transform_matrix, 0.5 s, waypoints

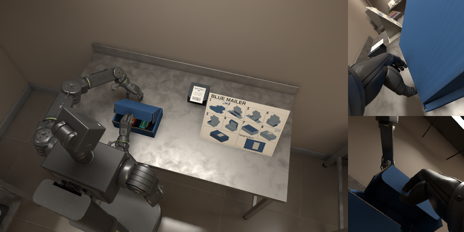R 433 83 133, 92 21 -34, 33 7 94, 11, tips 12 29 103, 14 50 106, 4 54 106, -12 53 103, -24 72 92. L 586 118 82, -16 -2 -99, -15 99 0, 57, tips 11 -5 104, 17 -74 105, 3 -75 105, -10 -76 102, -23 -77 91. Base. Camera -162 -439 1444, 46 19 -87, 37 -93 0
right matrix: -0.218 0.333 0.917 0.433 0.976 0.073 0.206 0.083 0.002 0.940 -0.341 0.133; gripper: 0.011; thumb: 0.012 0.029 0.103; index: 0.014 0.050 0.106; middle: 0.004 0.054 0.106; ring: -0.012 0.053 0.103; little: -0.024 0.072 0.092
left matrix: -0.976 -0.146 -0.164 0.586 -0.145 0.989 -0.023 0.118 0.165 0.002 -0.986 0.082; gripper: 0.057; thumb: 0.011 -0.005 0.104; index: 0.017 -0.074 0.105; middle: 0.003 -0.075 0.105; ring: -0.010 -0.076 0.102; little: -0.023 -0.077 0.091
base: 0.000 0.000 0.000

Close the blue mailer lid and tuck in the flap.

right matrix: -0.219 0.334 0.917 0.434 0.976 0.072 0.207 0.083 0.003 0.940 -0.341 0.133; gripper: 0.012; index: 0.014 0.050 0.105; middle: 0.004 0.056 0.108; ring: -0.012 0.053 0.104; little: -0.023 0.063 0.092
left matrix: -0.978 -0.151 -0.144 0.570 -0.149 0.989 -0.023 0.113 0.145 -0.001 -0.989 0.103; gripper: 0.061; thumb: 0.013 -0.003 0.104; index: 0.018 -0.076 0.106; middle: 0.003 -0.076 0.105; ring: -0.011 -0.076 0.102; little: -0.023 -0.078 0.091
